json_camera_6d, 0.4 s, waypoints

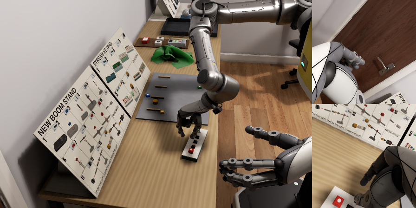R 117 113 1068, -2 89 46, -94 -18 29, 8, tips 16 33 134, 17 68 135, 7 47 77, -11 43 69. L 168 85 574, -79 -15 60, 57 -57 60, 104, tips 9 10 133, 25 -112 135, 6 -113 135, -11 -113 131. Base. Camera 794, -3 -82 -58
{"right": {"position": [0.117, 0.113, 1.068], "rotation": [-0.339, 0.431, -0.836, -0.941, -0.175, 0.291], "gripper": 0.008, "thumb": [0.016, 0.033, 0.134], "index": [0.017, 0.068, 0.135], "middle": [0.007, 0.047, 0.077], "ring": [-0.011, 0.043, 0.069]}, "left": {"position": [0.168, 0.085, 0.574], "rotation": [-0.253, -0.807, -0.534, 0.566, -0.571, 0.595], "gripper": 0.104, "thumb": [0.009, 0.010, 0.133], "index": [0.025, -0.112, 0.135], "middle": [0.006, -0.113, 0.135], "ring": [-0.011, -0.113, 0.131]}, "base": [0.000, 0.000, 0.000]}

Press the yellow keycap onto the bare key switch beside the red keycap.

{"right": {"position": [0.083, 0.055, 1.134], "rotation": [-0.222, 0.270, -0.937, -0.974, -0.103, 0.201], "gripper": 0.012, "thumb": [0.016, 0.030, 0.134], "index": [0.016, 0.071, 0.135], "middle": [0.007, 0.047, 0.079], "ring": [-0.011, 0.043, 0.072]}, "left": {"position": [0.168, 0.084, 0.575], "rotation": [-0.254, -0.807, -0.533, 0.565, -0.571, 0.596], "gripper": 0.104, "thumb": [0.009, 0.010, 0.133], "index": [0.025, -0.112, 0.135], "middle": [0.006, -0.113, 0.135], "ring": [-0.011, -0.113, 0.131]}, "base": [0.000, 0.000, 0.000]}
